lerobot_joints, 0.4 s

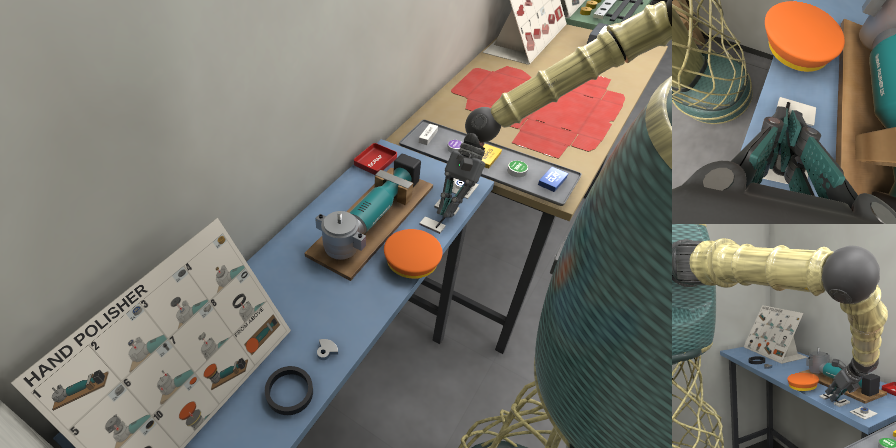R joints 89 79 51 111 126 40 -91, 518 -377 33, 0 64 -77, 100 0 0, 5. Torso joints 801. Base. Camera 162 527 929, 44 -55 -71, -80 -59 -4
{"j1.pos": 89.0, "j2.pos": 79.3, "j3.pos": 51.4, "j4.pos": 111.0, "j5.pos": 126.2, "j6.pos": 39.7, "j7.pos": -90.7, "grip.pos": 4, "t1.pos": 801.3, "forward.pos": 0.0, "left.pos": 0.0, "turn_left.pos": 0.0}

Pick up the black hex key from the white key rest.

{"j1.pos": 89.9, "j2.pos": 79.8, "j3.pos": 51.5, "j4.pos": 111.5, "j5.pos": 125.7, "j6.pos": 40.5, "j7.pos": -89.7, "grip.pos": 0, "t1.pos": 801.3, "forward.pos": 0.0, "left.pos": 0.0, "turn_left.pos": 0.0}
